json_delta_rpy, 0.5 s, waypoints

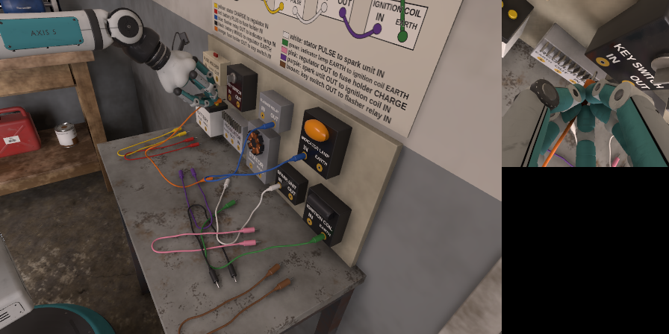R 689 -110 213, 67 -26 -69, -44 -89 -9, 9, tips 0 -12 147, 11 -4 147, 8 10 147, -7 10 147, -11 -4 147. Base. Camera 216 -711 553, 59 55 -59, 71 -70 5

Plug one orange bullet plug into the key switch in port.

{"arm": {"position": {"x": 2.4, "y": -0.3, "z": 0.2}, "rotation": {"roll": 0.0, "pitch": -0.2, "yaw": 0.0}, "grip": 0.03, "thumb": {"thumb_x": 0.0, "thumb_y": 1.2, "thumb_z": 0.3}, "index": {"index_x": -0.7, "index_y": 0.5, "index_z": -0.3}, "middle": {"middle_x": -0.8, "middle_y": -0.7, "middle_z": -0.5}, "ring": {"ring_x": -1.0, "ring_y": -14.5, "ring_z": -6.5}, "little": {"little_x": 8.9, "little_y": 12.9, "little_z": -8.1}}, "base": {"forward": -0.1, "left": 0.0, "turn_left": 0.0}}
